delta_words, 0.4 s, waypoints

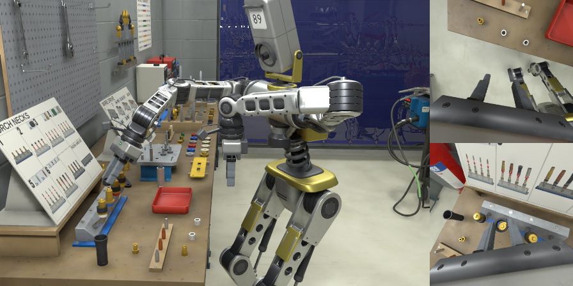R -310 462 1161, -49 82 -29, -51 0 86, 28. L 48 436 1102, 0 100 0, -1 0 100, 47. Base. Camera 618, 0 29 96, 100 -1 0

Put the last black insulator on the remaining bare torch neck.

R down 3 tipaway 0 close 8 L right 0 B500500500
